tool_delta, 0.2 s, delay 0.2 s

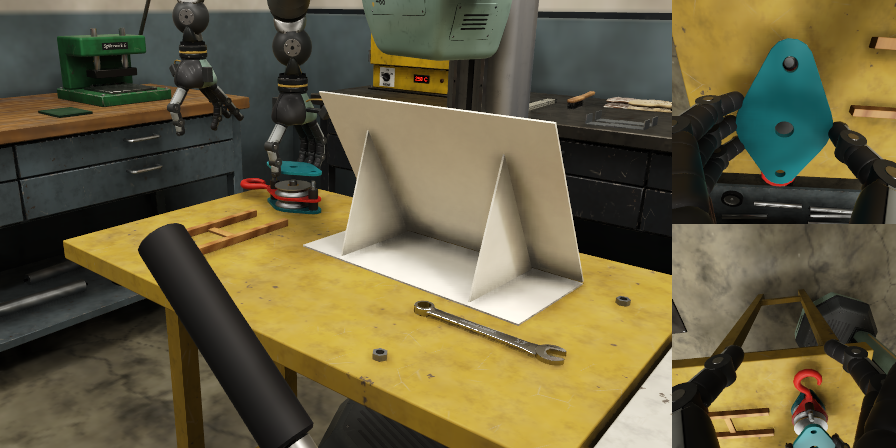R -309 261 1460, 0 100 0, 68 0 73, 72, tips 0 -46 145, 23 103 129, 0 44 147, -23 102 129. L -85 312 1306, 0 100 0, -66 0 -75, 80, tips 0 49 145, 23 -42 146, 0 -48 147, -23 -43 146. Base. Camera 1263, 0 32 95, 100 0 0

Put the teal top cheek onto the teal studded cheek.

R500500500t500500500i500500500r500500500 L499500504500500500485t500478498i500512499m500512500r500512499
